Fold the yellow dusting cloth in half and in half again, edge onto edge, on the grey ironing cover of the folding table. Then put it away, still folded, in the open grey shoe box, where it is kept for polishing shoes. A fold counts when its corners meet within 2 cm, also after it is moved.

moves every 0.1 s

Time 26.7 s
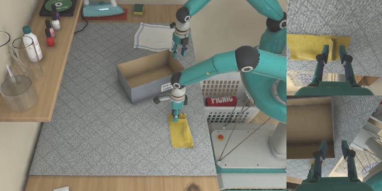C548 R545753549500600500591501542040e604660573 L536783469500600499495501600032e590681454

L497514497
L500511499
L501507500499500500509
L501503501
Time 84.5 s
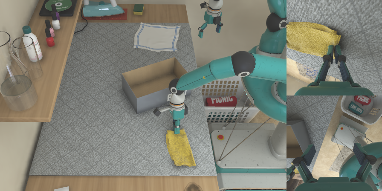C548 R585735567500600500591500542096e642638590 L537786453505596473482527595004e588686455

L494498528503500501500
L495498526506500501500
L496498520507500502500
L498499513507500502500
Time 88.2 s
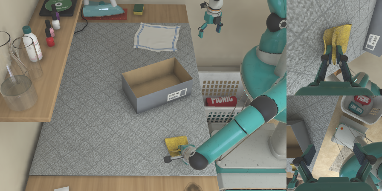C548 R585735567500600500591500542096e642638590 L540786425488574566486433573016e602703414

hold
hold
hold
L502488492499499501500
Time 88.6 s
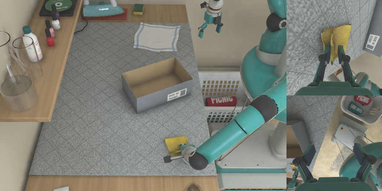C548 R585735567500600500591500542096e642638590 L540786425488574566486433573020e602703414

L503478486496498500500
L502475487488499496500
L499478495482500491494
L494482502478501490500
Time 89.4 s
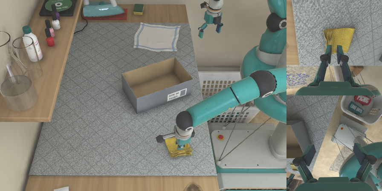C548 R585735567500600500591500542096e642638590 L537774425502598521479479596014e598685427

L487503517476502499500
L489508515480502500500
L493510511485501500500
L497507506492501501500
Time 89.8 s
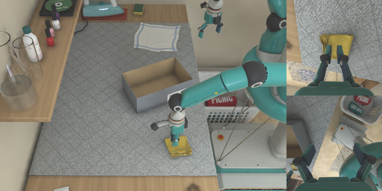C548 R585735567500600500591500542096e642638590 L532778432502600491481510598014e594684438

hold
hold
hold
L498509499
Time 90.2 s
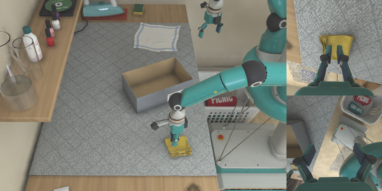C548 R585735567500600500591500542096e642638590 L532778432501599490482510598014e593683439

L497518498
L498521498
L499516499
L500510500
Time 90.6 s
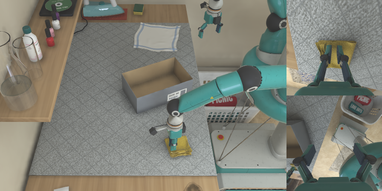C548 R585735567500600500591500542096e642638590 L531786431502599490482510598014e591690439

L501506500501500500510
L502503497502500500500
L502500494503499501521
L502500492503499501500
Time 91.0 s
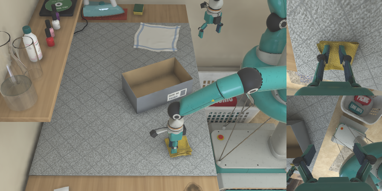C548 R585735567500600500591500542096e642638590 L531787429501600493481507598031e591691437

L503501492503500500521
L503501491
L503501491502500500500
L502500494
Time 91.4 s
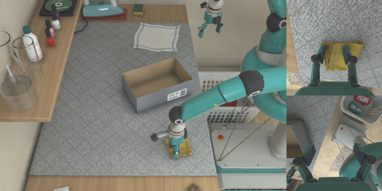C548 R585735567500600500591500542096e642638590 L532788427501600496481504598047e592691435

L502499496
L501493498
L501486500500499500497
L503479502499491502500
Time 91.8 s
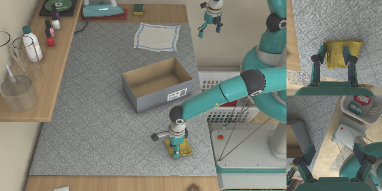C548 R585735567500600500591500542096e642638590 L532785426500600497479503598046e593690434

L507476504499482504496
L511478506499474505500
L512484507500469505500
L513489508501467505500
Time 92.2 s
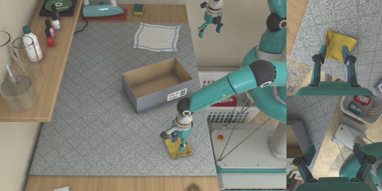C548 R585735567500600500591500542096e642638590 L536777428495600495443501582042e598679434

L514492507502466505497
L514494507502466505500
L513496507503466505500
L513498508504466505500
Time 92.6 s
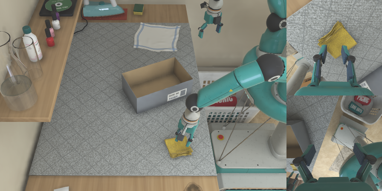C548 R585735567500600500591500542096e642638590 L542775431490599495411494545039e603671433

L513499507505466504496
L512500506505467504500
L511502505506467504500
L508504504505471504500
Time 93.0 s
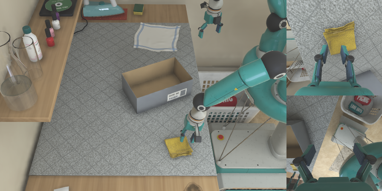C548 R585735567500600500591500542096e642638590 L547776434486599497401486498035e606668432

L506504503504477503500
L503502502503487502500
hold
hold
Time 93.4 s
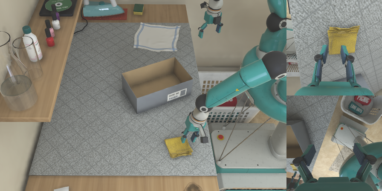C548 R585735567500600500591500542096e642638590 L548777434484599497403484481035e606667432

L500514500503501500500
L500527500505501501500
L501528499
L500517499501500501490
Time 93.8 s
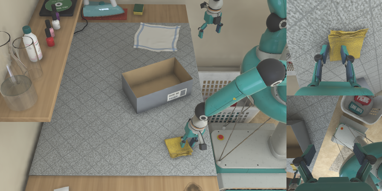C548 R585735567500600500591500542096e642638590 L548787434484599502403485482035e603673429

L499507500
L497502500500500501481
L495503499500500502500
L494503499500500504473
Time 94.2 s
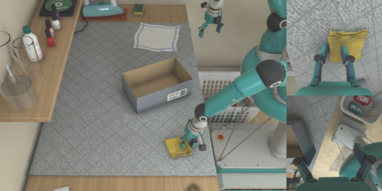C548 R585735568500600500591500542096e642638590 L547788434483599502403484481037e602675429

L493504498499500505500
L492504498499500506463
L491504498499501506500
L495504499500501505500
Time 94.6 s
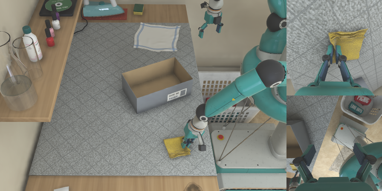C548 R585735567500600500591500542096e642638590 L545788434477597501404478482005e603675429

hold
L499502500
hold
hold
L499496500
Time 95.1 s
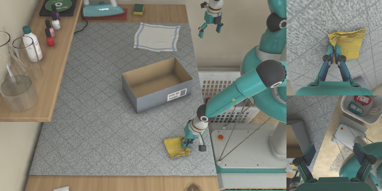C548 R585735567500600500591500542096e642638590 L545788434475597501405476482004e603675429

L499489499
L498482499
L498478500
L498479500
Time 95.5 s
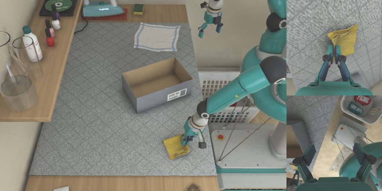C548 R585735567500600500591500542096e642638590 L544781433475597501405476482004e605671429

L498483500
L498490500
hold
hold
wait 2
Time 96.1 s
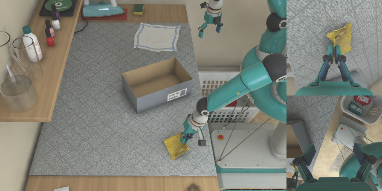C548 R585735567500600500591500542096e642638590 L543778433475597501405476482004e606668430

L501487500499500502500
L500474500499500504500
L500460501499501505500
L500453503498502506500
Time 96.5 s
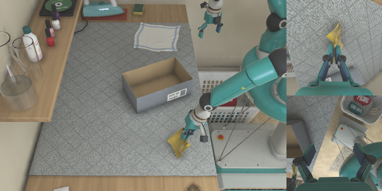C548 R585735567500600500591500542096e642638590 L543771433472596500406472482004e611662431

L498448509498501507500
L496448516499500506500
L492451524500500505500
L487457531500500505500
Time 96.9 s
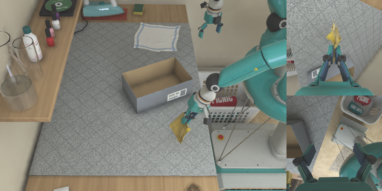C548 R585735567500600500591500542096e642638590 L541748440462593499409462484004e621651436

L482464538500500504500
L479471542501501502500
L477477545501501502500
L475483547502500502500
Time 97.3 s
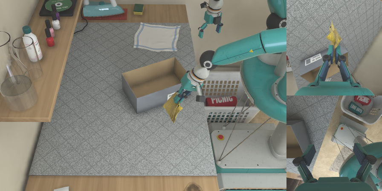C548 R585735567500600500591500542096e642638590 L533735457459591499410459484004e620648444

L474487547
L473490547501499501500
L473494548501497501500
L472497548502496501500
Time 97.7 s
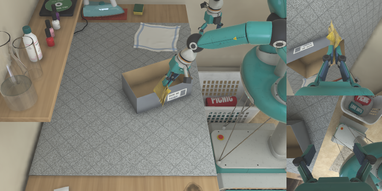C548 R585735567500600500591500542096e642638590 L522731478458591500411458482004e610653456

L472500547502496501500
L471503546502495502500
L471508545503492502500
L472514543503490501500
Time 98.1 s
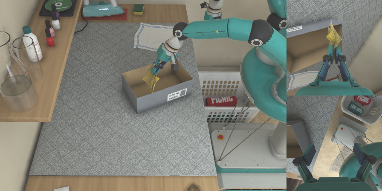C548 R585735567500600500591500542096e642638590 L510733498457590499413458473004e600664471

L477525536502489499500
L482533527502488498500
L489533515501491498500
L495527506500495498500
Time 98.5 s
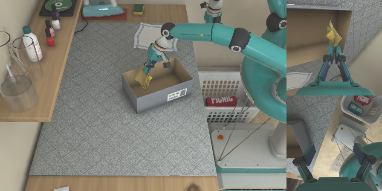C548 R585735567500600500591500542096e642638590 L502746510461592495417462459004e591682484

L499515500
hold
hold
L501498500
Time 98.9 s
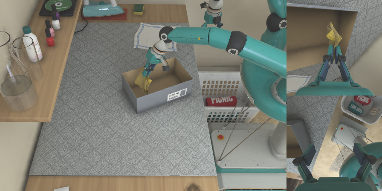C548 R585735567500600500591500542096e642638590 L502750510462592494417463458004e590685485

hold
hold
hold
hold
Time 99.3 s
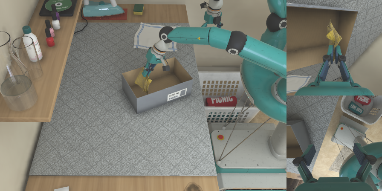C548 R585735567500600500591500542096e642638590 L502750510462592494417463458004e590685485

hold
hold
hold
hold
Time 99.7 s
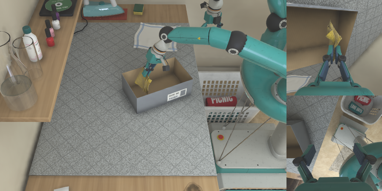C548 R585735567500600500591500542096e642638590 L502750510462592494417463458004e590685485

hold
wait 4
L501511501501500499500
L501522502502500498500
L503527502502500496500
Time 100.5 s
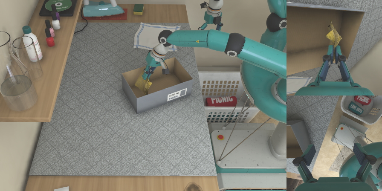C548 R585735567500600500591500542096e642638590 L502755511463593495417465457004e589688485

L505524502503500495500
L511520504503500494500
L515515507504500494500
L519514509504500494500
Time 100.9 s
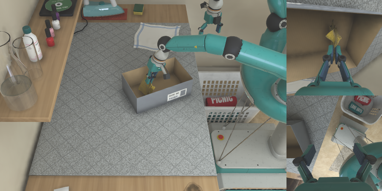C548 R585735567500600500591500542096e642638590 L507765513472596500414475456004e587692485

L520514509503500494500
L521517509503500495500
L521518510502500496500
L521520509501500497500
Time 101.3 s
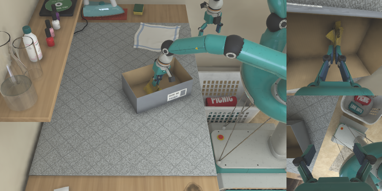C548 R585735567500600500591500542096e642638590 L515772516478597503412481455004e588690485

L519521508
L516521507
L513519506
L510516505
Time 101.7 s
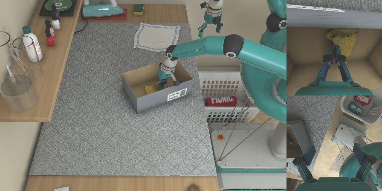C548 R585735567500600500591500542096e642638590 L522782519479598503412483455004e588690485

L508512504
L504506502
hold
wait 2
L501498500500500500522
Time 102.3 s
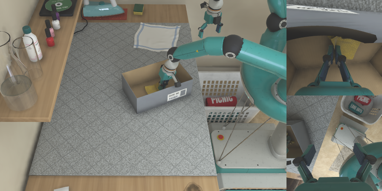C548 R585735567500600500591500542096e642638590 L523785520479598503412483455004e588691486

L502495500
L503488499
L503479499
L498471497
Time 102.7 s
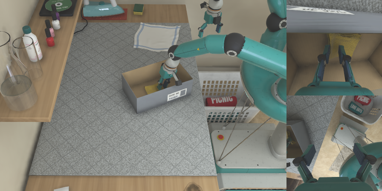C548 R585735567500600500591500542096e642638590 L524781520479598503412483455026e589687485

L493468495
L493478495
hold
hold
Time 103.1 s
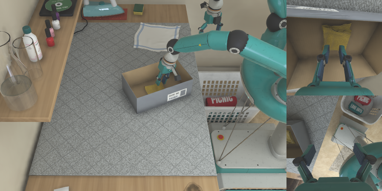C548 R585735567500600500591500542096e642638590 L522772518479598503412483455026e590683484

hold
L498498499499505501500
L495497497498511502500
L493497496497516502500
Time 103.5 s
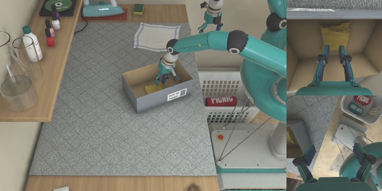C548 R585735567500600500591500542096e642638590 L521772518478598503409481462026e590684484

L493498496496518503500
L494499496495519503500
L495499497495519502503
L495499497495518502500
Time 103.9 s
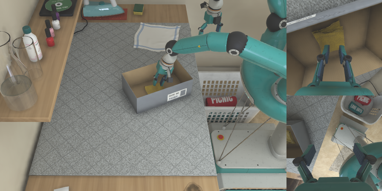C548 R585735567500600500591500542096e642638590 L518772516476597503404476486026e589685483

L495500497495518502511
L495500497495519502500
L495500497495519502512
L495500497495519502500
